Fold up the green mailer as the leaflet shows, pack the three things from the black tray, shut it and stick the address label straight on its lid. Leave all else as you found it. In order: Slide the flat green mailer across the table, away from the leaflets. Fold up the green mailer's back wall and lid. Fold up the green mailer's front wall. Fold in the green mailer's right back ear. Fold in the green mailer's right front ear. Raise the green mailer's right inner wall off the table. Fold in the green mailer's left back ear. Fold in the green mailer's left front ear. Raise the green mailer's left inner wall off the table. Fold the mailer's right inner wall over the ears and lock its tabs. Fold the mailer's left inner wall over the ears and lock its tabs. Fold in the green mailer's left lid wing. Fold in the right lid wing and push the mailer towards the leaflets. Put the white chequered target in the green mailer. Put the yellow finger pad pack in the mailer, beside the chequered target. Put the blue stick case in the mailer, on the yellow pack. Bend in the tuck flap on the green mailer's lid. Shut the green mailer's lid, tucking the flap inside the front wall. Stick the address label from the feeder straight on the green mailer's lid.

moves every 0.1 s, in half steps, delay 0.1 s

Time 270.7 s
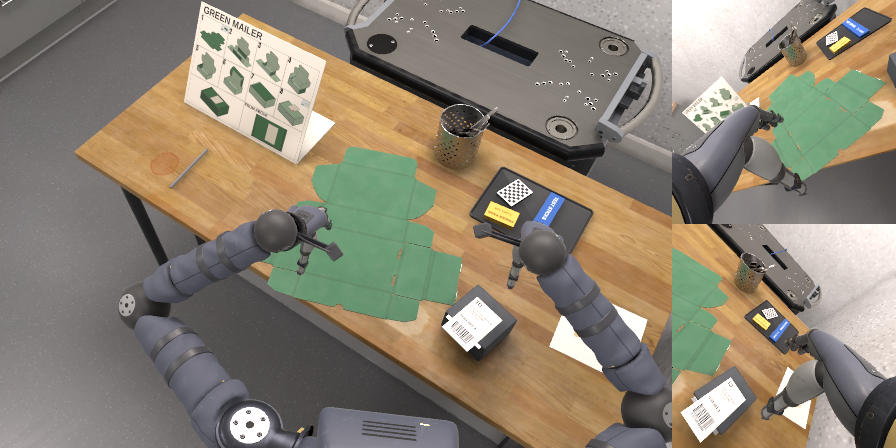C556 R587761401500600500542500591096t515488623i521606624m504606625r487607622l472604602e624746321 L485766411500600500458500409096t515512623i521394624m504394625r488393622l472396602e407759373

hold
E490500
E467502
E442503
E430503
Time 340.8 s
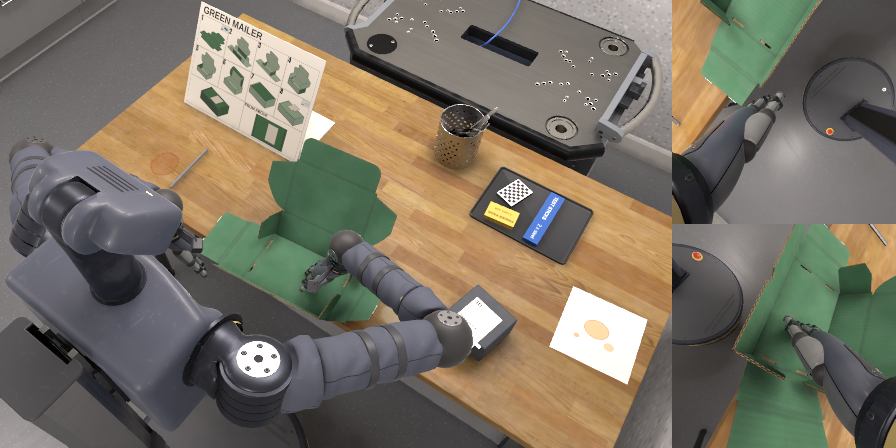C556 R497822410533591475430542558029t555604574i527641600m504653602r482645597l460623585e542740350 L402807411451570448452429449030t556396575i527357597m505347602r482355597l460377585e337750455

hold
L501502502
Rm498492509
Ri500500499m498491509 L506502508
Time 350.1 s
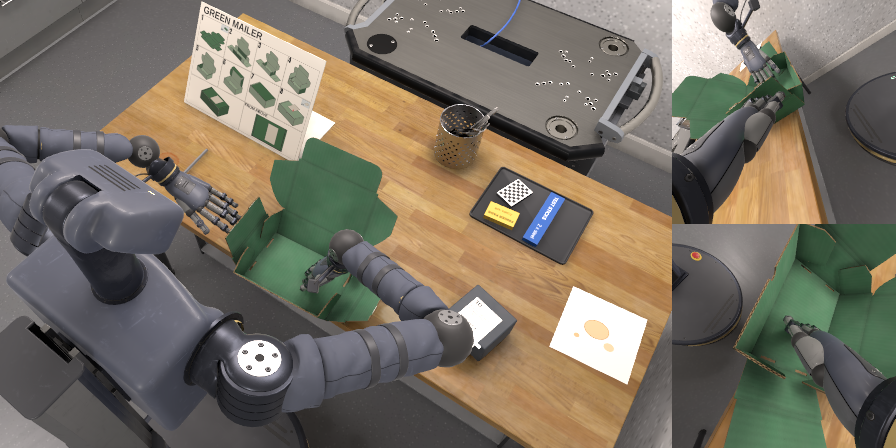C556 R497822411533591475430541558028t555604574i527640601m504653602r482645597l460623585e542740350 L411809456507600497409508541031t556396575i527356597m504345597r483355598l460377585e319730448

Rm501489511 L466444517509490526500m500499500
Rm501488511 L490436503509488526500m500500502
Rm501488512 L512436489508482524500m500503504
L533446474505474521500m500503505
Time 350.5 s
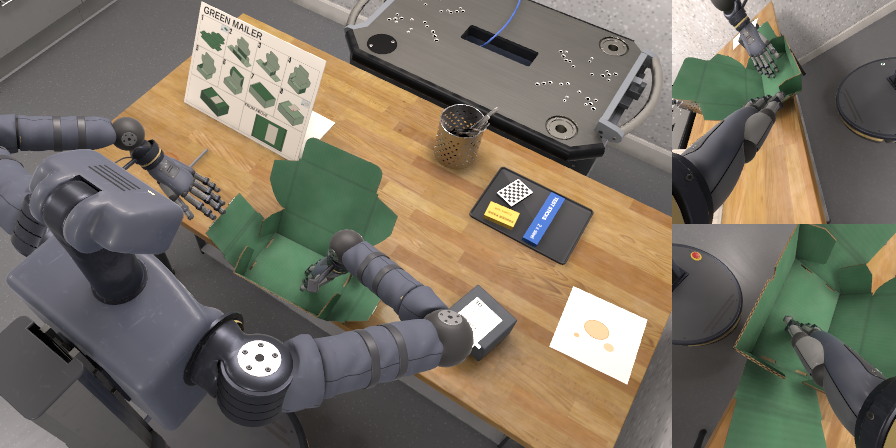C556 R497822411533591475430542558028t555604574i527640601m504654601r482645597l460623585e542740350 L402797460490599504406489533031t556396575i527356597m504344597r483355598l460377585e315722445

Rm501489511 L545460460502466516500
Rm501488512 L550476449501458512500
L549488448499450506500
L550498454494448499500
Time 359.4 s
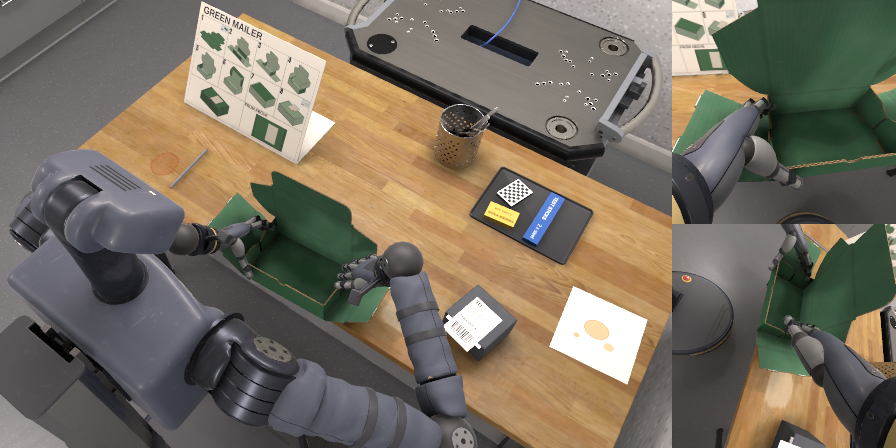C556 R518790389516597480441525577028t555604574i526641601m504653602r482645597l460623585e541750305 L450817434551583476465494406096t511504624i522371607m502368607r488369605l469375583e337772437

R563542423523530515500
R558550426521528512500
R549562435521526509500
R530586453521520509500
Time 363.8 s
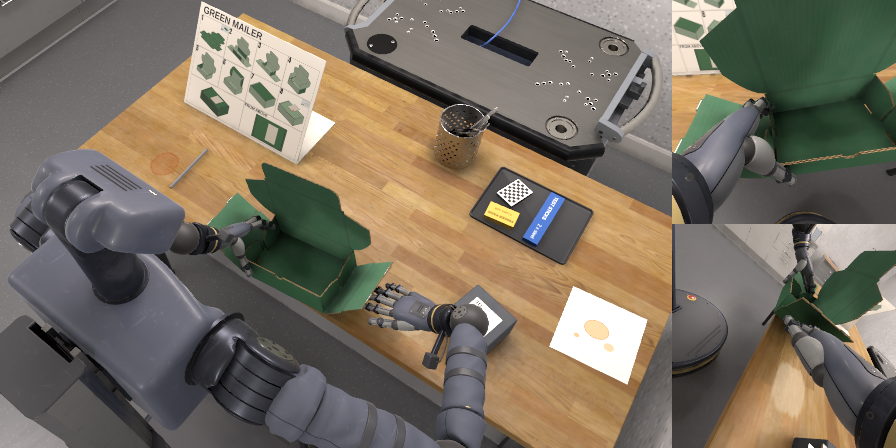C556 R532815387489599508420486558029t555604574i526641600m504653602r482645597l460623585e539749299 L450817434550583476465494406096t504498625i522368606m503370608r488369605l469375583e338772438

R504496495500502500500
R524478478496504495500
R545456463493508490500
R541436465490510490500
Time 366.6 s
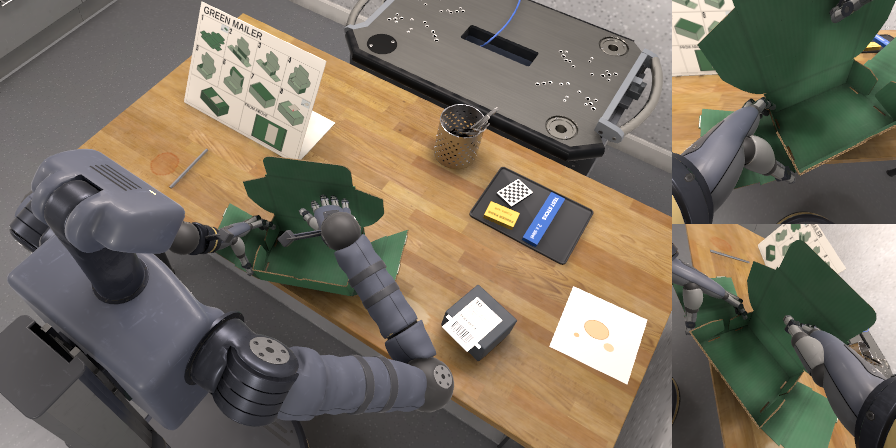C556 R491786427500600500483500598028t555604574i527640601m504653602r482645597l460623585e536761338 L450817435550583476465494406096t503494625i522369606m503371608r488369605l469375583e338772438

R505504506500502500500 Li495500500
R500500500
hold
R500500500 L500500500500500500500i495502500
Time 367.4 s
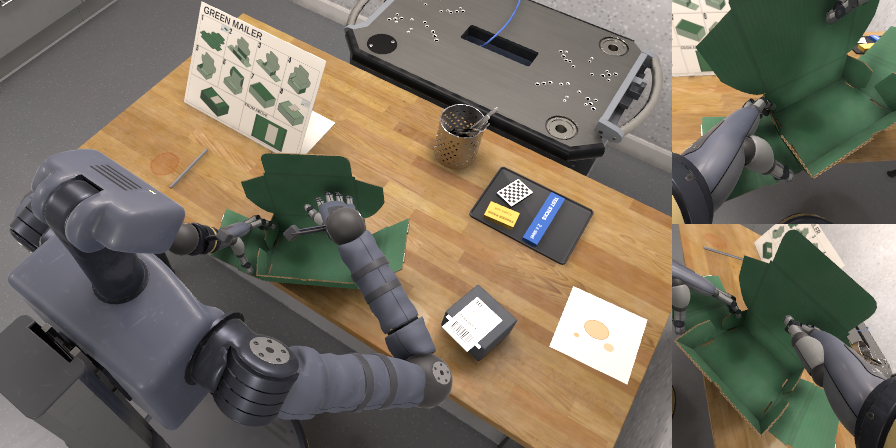C556 R493787430500600500483500599028t555604574i527641601m504653602r482645597l460623585e535761339 L450817435551583476465495406096t502491625i522369606m503371608r488369605l469375583e337772437

R478500425489480495500
R490512428481476494500
R502524442475470493500
R513532456472466488500
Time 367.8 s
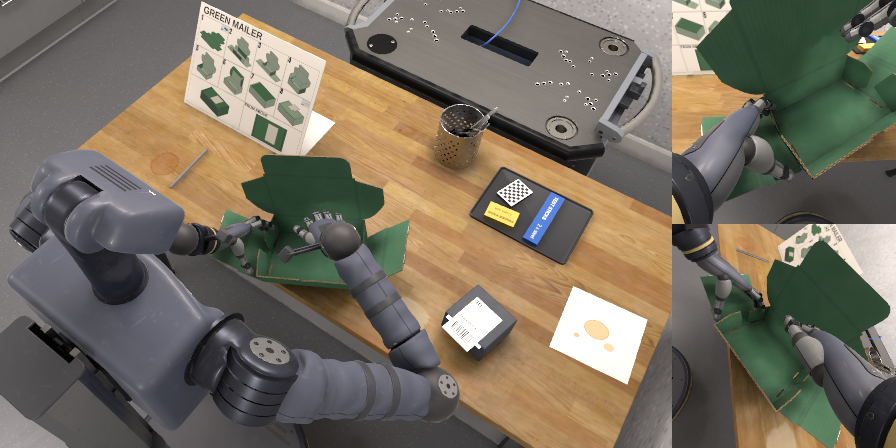C556 R489788415504600493470508595028t555604574i527641601m504653602r482645597l460623585e538759332 L450817434551583476465494406096t502491625i522369606m503371608r488369605l469375583e337772437

R519538472469464485500
R522540486471462484500
R522544499474464484500
R520550510478466486500 Lm504500500
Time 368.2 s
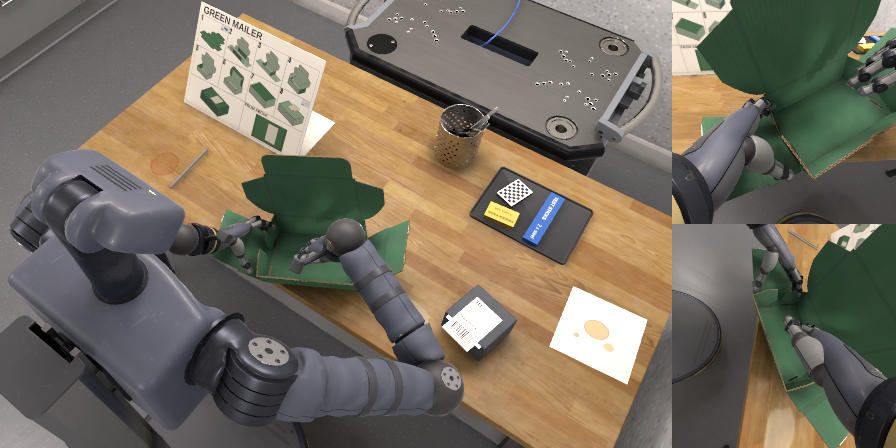C556 R493796408519595475448531580028t555604574i527641601m504653602r482645597l460623585e539756336 L450817434551583476465494406096t502491625i522369606m503371608r488369605l469375583e337772437

R514562517483470487500
R507574517489476491500
R503570510495486496500 Li495501500
R501556504 L500502500i495501501
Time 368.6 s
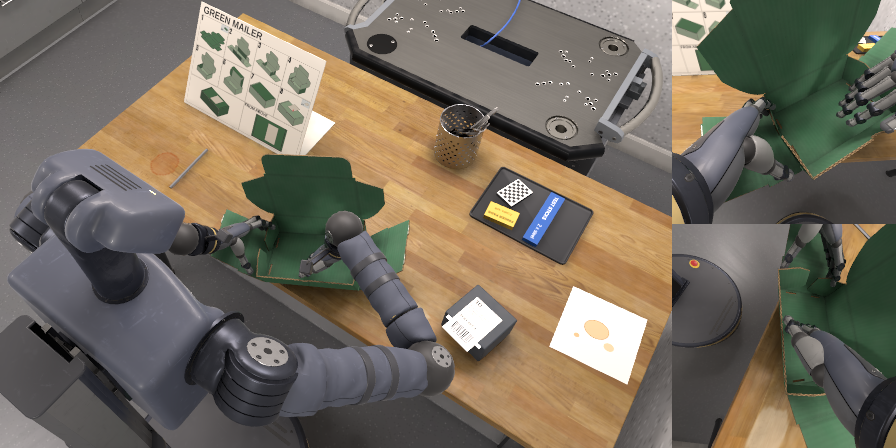C556 R497809410533589468436547561028t555604574i527641601m504653602r482645597l460623585e536759344 L450817434551583476465494406096t502491625i522369606m503371608r488369605l469375583e337772437

R501542502502500499500 L500504500
R500536500 Li494502501
R503534498t498501501 L499506498m505502502
R508534494t493503501
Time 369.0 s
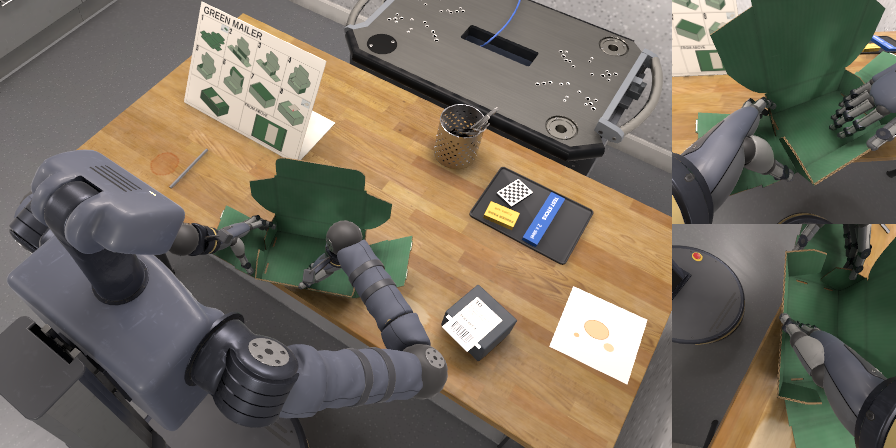C556 R497818411534589469434546559032t565600573i527641601m504653602r482645597l460623585e534762343 L450817434551583477465495406096t502491625i524369606m502370607r488369605l469375583e337772437

R509526496t489505502
Rt484506503
Rt486505502
Rt485505502m499497504
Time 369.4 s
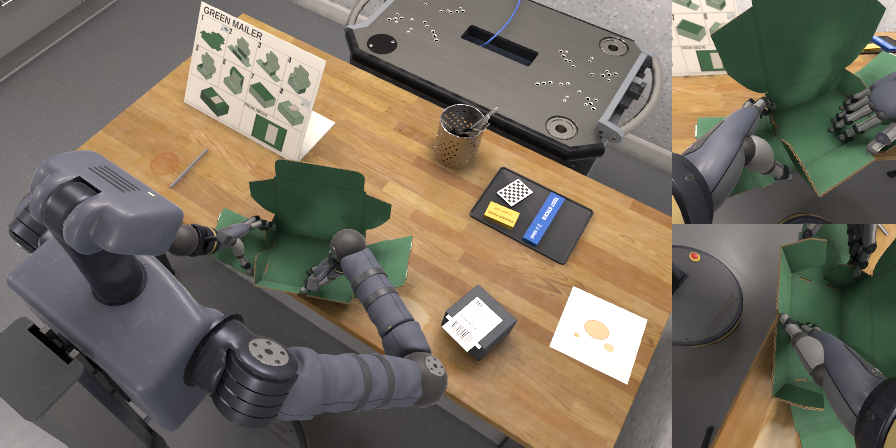C556 R498822410532590471433543560032t564601573i527641600m505656599r482645597l460623585e534763340 L450817434551583477466495406096t502491625i524369606m502370607r488369605l469375583e337772437

Rt483505502 Li497501500m503502501
R504502502m499496505 Lm502501501
R506486508t483505502 Li499500500m500500501
R518480529494490492500t483504502 Lt500503499i499500500m500500501
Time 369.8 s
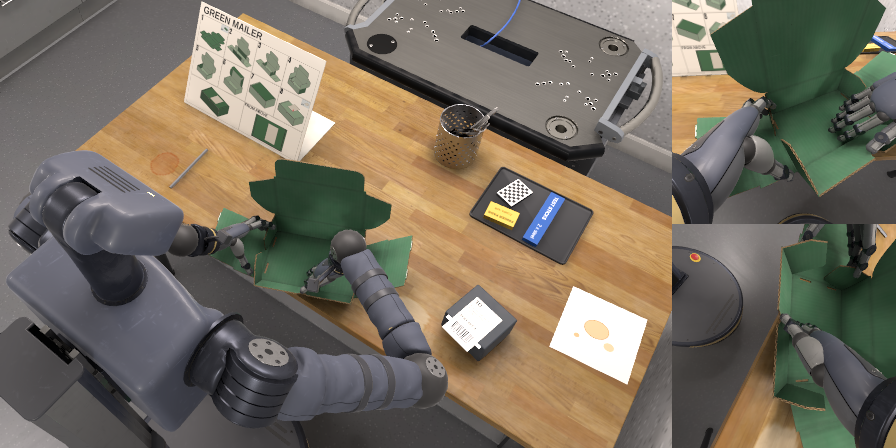C556 R498821410532590472432543560031t561602573i527641600m504655600r482645597l460623585e534763340 L450817434551583477465495406096t502491625i524369606m502369607r488369605l469375583e337772437

R536484553495474494500t485504502 Lt500504499m501501500
R541488557496468495500m501501499 Li499501501
R535492549499472496500m501502498 Lt501513497i498501501
R529494541500474497500t494502499 Lt502514496m502501501
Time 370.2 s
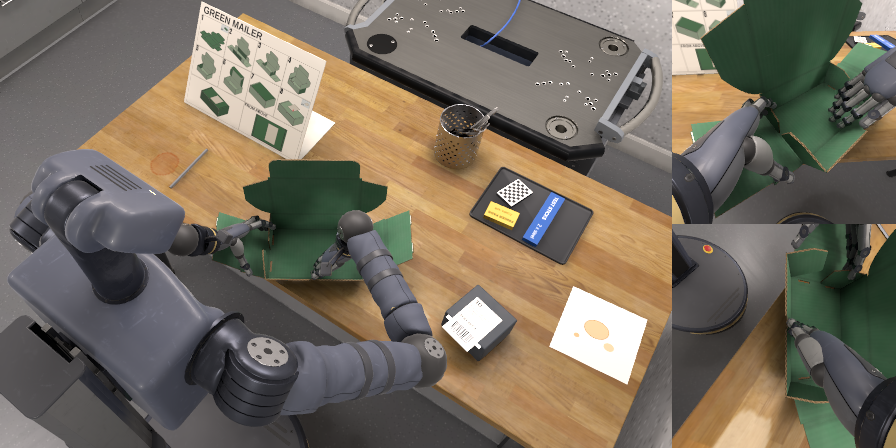C556 R504818419539589475425546547026t547606576i527641600m504652604r482645597l460623585e534759349 L450818434551583476466494406096t502494624i525368605m501369607r487369605l469375583e337772437

R529496536500476500500t503500499 Li497501501m503501502
R520506525500484500500t506499499
R508520511 Li496502501
R506528501t503499499 Lm504501501
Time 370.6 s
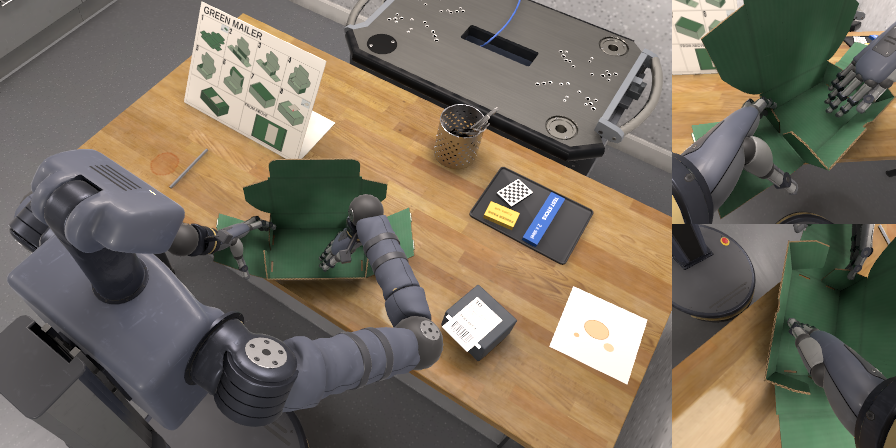C556 R510818427543588482418547534027t549606575i527641600m504654602r482645597l460623585e532757355 L450817434551583476466494406096t504508621i525369606m501369607r487369605l469375583e337772437

R509524496 Li495502501m504501501
R508518494t502499500
R505514496498500497500t504499500m499498502 Lm505502501
Li495502501
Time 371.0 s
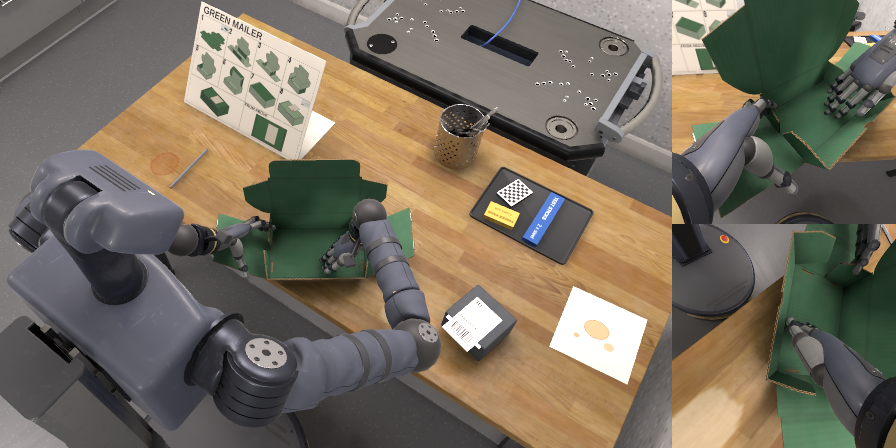C556 R511821427542589483417545534029t552605574i527641600m505656599r482645597l460623585e532759354 L450817434551583476466494406096t504508620i525369606m501369607r487369605l469375583e337772437

Rm499496504 Lm506502501
Rm498496505 Lt503509497i496501501m503500501
Rt501500500 Lt511528486m504500501
R502510496 Li495501501
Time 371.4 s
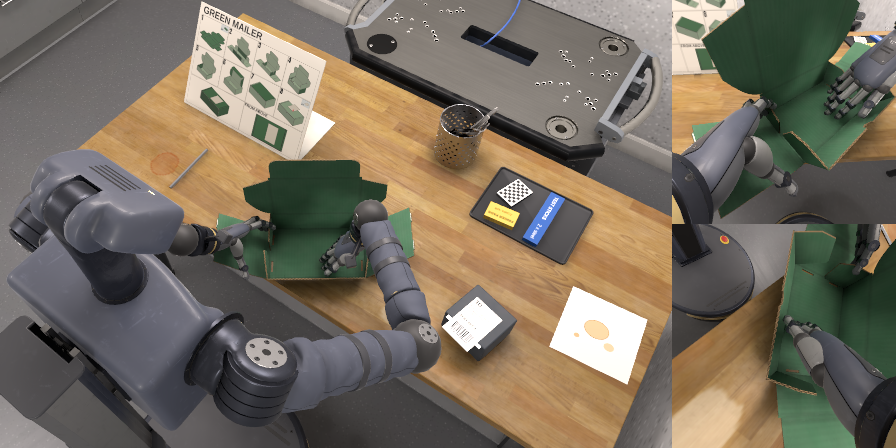C556 R511821427541590484417544534030t556604574i527641600m505656598r482645597l460623585e532759354 L450817434551583476466494406096t505510620i525369606m501369607r487369605l469375583e337772437

Rt499500500m498494506 Li494502501m505501501
Rt497501500m498494507
Rt496501500m498493507 Li493503502m506501501
Rt499501500m498494506 Lm507501501
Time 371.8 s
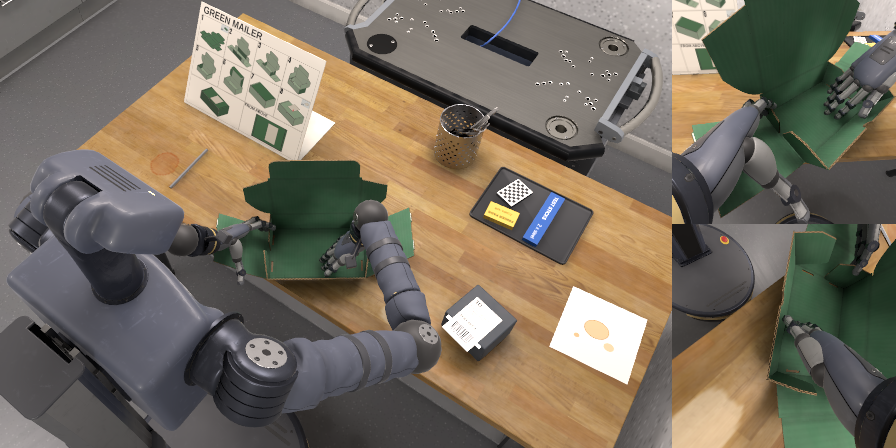C556 R511821427541590484417544534030t556604574i527641600m505656599r482645597l460623585e532759354 L450817434551583476466494406096t515536607i525369606m501369608r487369605l469375583e337772437

Rm498494507 Li492503501
R503510498m499496506 Li491503501m508501501
Rt501500500m499495506 Li491504501
R500510493m499492509 Li490504502m509502501
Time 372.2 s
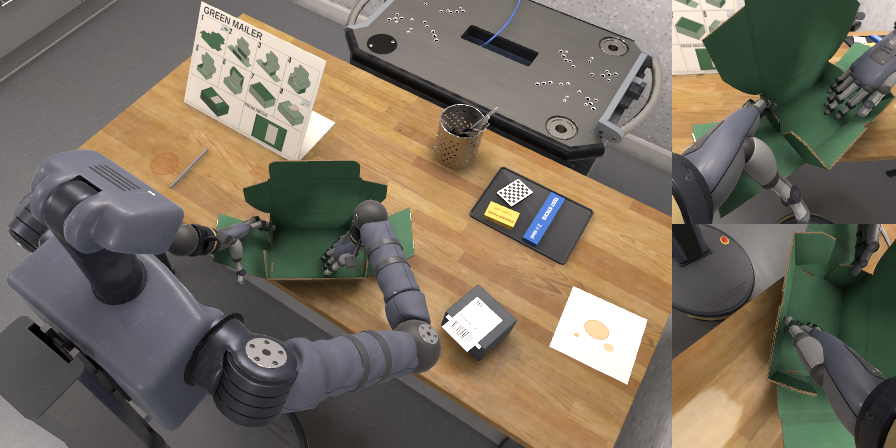C556 R511821427541590484417544534029t555604574i527641600m504656599r482645597l460623585e532759354 L450817434551583476466494406096t515536606i524369607m501369608r487369605l469375583e337772437

R495510486495504494500i500500499
R492510476495508494500t501499500m499492509 Li489503502m510502501
R487512468495510494500i500500499m501492509 Li489503501m511501501
R482512461495512494500t501500500i500504495m503492509e508502480 Li488504501
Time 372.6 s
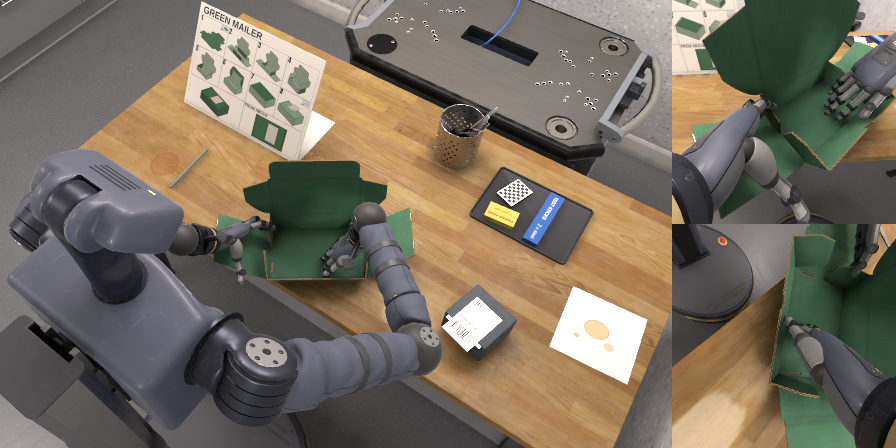C556 R510821425540590483418544537028t555604574i526639602m500654601r482645597l460623585e532759352 L450817434551583476466494406096t515536606i524370607m501370608r487369605l469375583e337772437

R478510456493512493500t499500500m504492509 Lm512501501
R473512453493512493500t499500500m506493508 Li487503500
R469512453494514495500t501500500m508493508 L501504502m513500500
R466512453492514496500t499500500m511494507
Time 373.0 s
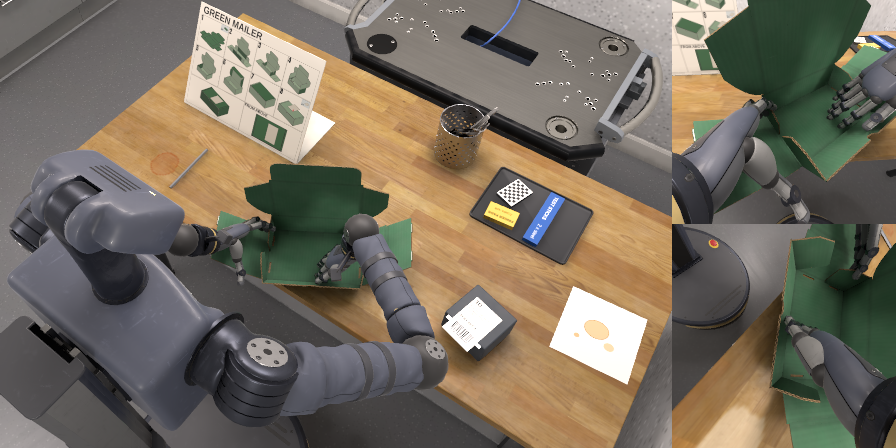C556 R505821418539590480422544545027t554604574i526640601m494652602r482645597l460623585e534760346 L450817434551583476465495406096t515536606i524372608m501371609r487369605l469375583e337772437

R464512454491512494500t500500501m512494506 Li486501499
R462512458491512494500t501500500m513495506r501500500 Lm514499500
R461512459489512495500m513495506 Li486501498m514499499
R463512463489510495500m514495505 Li486501498m514500499
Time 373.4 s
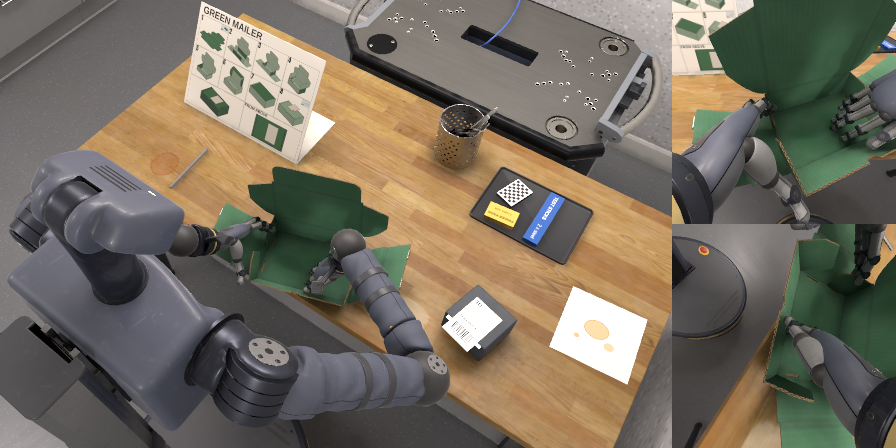C556 R498821410536590476429543555027t555604575i526640601m496652603r482645597l460623585e535762340 L450817434551583477465495406096t515536606i523372608m502370608r487369605l469375583e337772437

R468512469489508495500t501499500m513495505 Li486501498m514501499
R471512474489506495500m514495505 Li486500498m514502500
R478512479489504495500t499500500m514494505 Li486499498m513503501
R487512485t499500500m514494505
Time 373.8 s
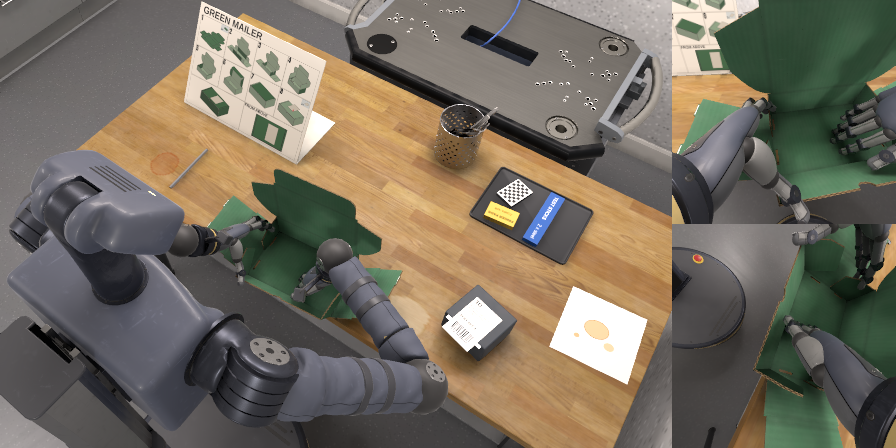C556 R491821404533590472434543561028t556604574i526640601m502653602r483645597l460623585e534764337 L450817434551583477465495406096t515536606i521373608m504367606r487369605l469375583e337772437

Li486498497m512505503
Rm509493507 Li487497497m511507504
Rt501500500 Li487496496
Li492496496m506504502
Rm506493507 Li502497497m500493496
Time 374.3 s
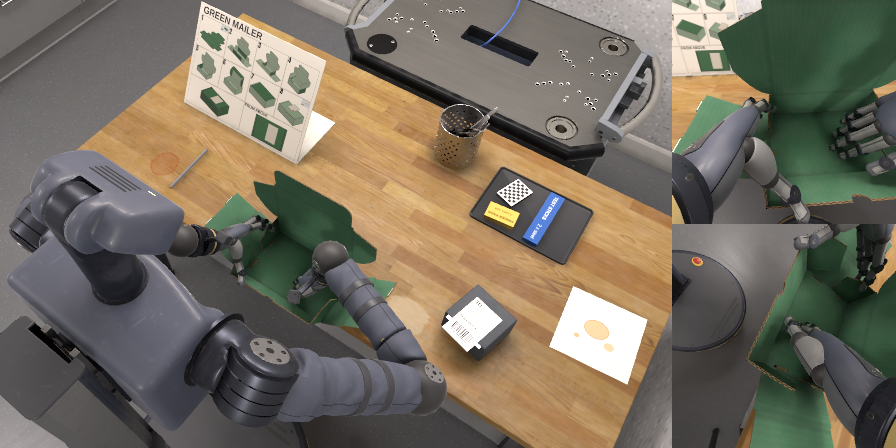C556 R490821403533590472435543562029t555604574i526640601m508654601r483645597l460623585e533765337 L450817434551583477465496406096t515536606i520373609m506365606r487369605l469375583e337772437

Li506492494m499502504
Rm505493507 Li507492494m498502504
Li507493494m497502504
Rm504494507 Li503493493m499503504
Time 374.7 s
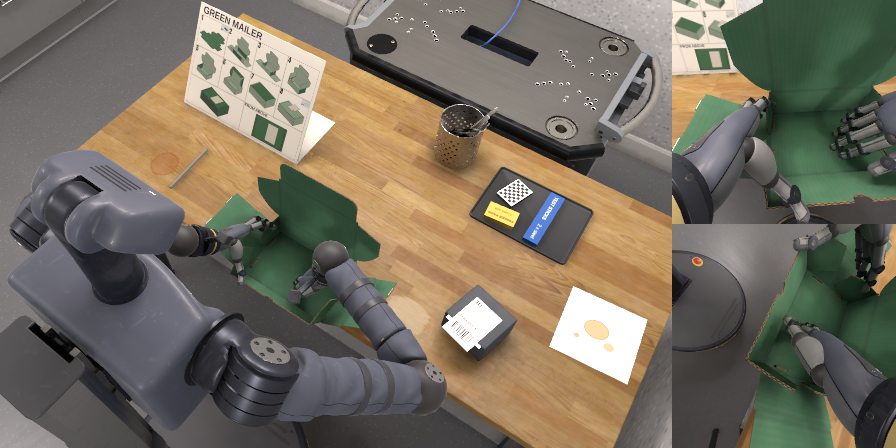C556 R490821403533590472434543562028t556604574i526640601m508653602r483645597l460623585e533765337 L450818434551583476465495406096t515536606i527366604m504363607r487369605l469375583e337772437

Rm503494507 Li497493493m501503504
Li494493493m503503504
Rm502495506 Li493495495m506503504
Rm501494507 Lm507503504
